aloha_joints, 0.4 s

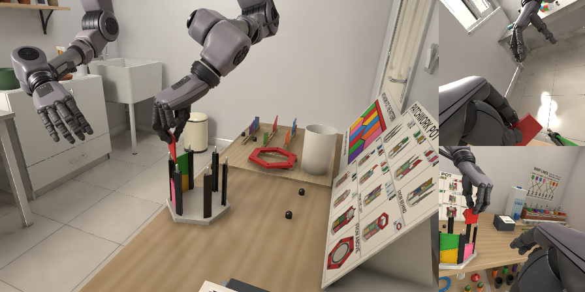R joints -7 -5 76 -124 63 111, 349 13 182, -16 43 -89, 63 73 24, 96, tips 15 -12 123, 26 105 124, 5 106 125, -16 106 122, -40 102 103. L joints -21 17 114 46 -63 -49, 330 248 200, 4 -6 -100, -66 75 -7, 0, tips 15 -40 124, 21 -54 125, 5 -53 125, -12 -42 56, -28 -39 51. Torso joints 732. Base. Camera 829 562 426, -85 -35 -39, -38 92 2
[-0.371, 0.297, 1.993, 0.803, -1.096, -0.848, 0.00, 0.015, -0.040, 0.124, 0.021, -0.054, 0.125, 0.005, -0.053, 0.125, -0.012, -0.042, 0.056, -0.028, -0.039, 0.051, -0.118, -0.080, 1.327, -2.159, 1.106, 1.933, 1.00, 0.015, -0.012, 0.123, 0.026, 0.105, 0.124, 0.005, 0.106, 0.125, -0.016, 0.106, 0.122, -0.040, 0.102, 0.103, 0.732, 0.000, 0.000, 0.000]

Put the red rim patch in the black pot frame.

[-0.365, 0.286, 1.958, 0.807, -1.079, -0.875, 0.00, 0.017, -0.057, 0.118, 0.020, -0.045, 0.121, 0.005, -0.044, 0.121, -0.011, -0.041, 0.057, -0.027, -0.039, 0.051, -0.119, -0.080, 1.327, -2.159, 1.106, 1.933, 1.00, 0.015, -0.012, 0.123, 0.026, 0.105, 0.124, 0.005, 0.106, 0.125, -0.016, 0.106, 0.122, -0.040, 0.102, 0.103, 0.732, 0.000, 0.000, 0.000]
